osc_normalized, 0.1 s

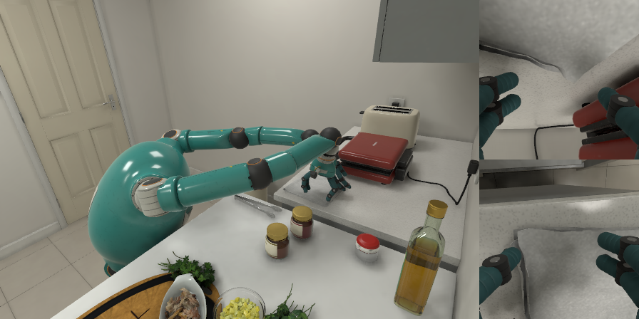R 654 -125 42, -9 10 -99, -69 71 14, 71, tips 0 -45 145, 12 43 146, -12 43 145. L 792 -58 44, 60 -13 -79, 36 92 12, 74, tips 0 46 146, 12 -45 147, -12 -45 147. Camera 304 -970 614, 6 90 -43, 99 -10 -7

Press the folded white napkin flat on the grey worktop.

[0.000, 0.000, 0.000, 0.000, 0.000, 0.000, -0.12, 0.000, 0.000, 0.000, 0.000, 0.000, 0.000, 0.000, 0.000, 0.000, 0.000, 0.000, 0.000, 0.000, 0.000, 0.000, -0.17, 0.000, 0.000, 0.000, 0.000, 0.000, 0.000, 0.000, 0.000, 0.000]
